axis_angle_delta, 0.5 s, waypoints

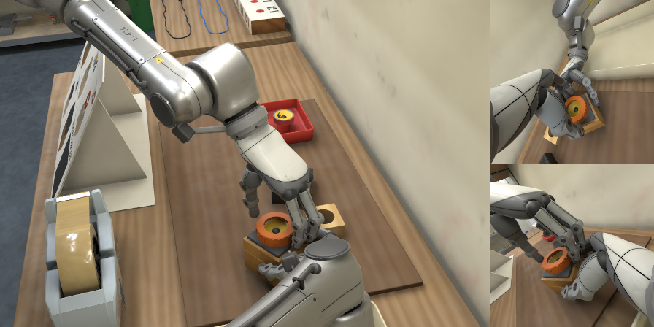R 574 108 49, -36 79 -50, 91 41 0, 66, tips 12 10 134, 25 91 136, 6 92 135, -11 92 132. L 567 119 100, -1 1 -100, -49 87 1, 74, tips 11 -6 134, 25 -96 136, 7 -96 136, -11 -44 71. Base. Camera 341 -431 668, 25 75 -61, 93 -35 -5

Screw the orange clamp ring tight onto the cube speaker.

right position: -0.1 -0.1 -0.2; rotation: -0.98 0.13 -0.16 0.3; gripper: 5.1; thumb: 0.3 4.5 -1.1; index: -0.2 -2.6 -0.3; middle: 0.0 -1.3 -0.3; ring: -0.1 -0.6 0.0
left position: 0.1 0.0 -0.1; rotation: 0.00 -0.02 1.00 61.9; gripper: 7.4; thumb: 0.0 0.1 0.0; index: 0.0 -0.1 0.0; ring: 0.0 0.0 0.0
base: 0.0 0.0 0.0
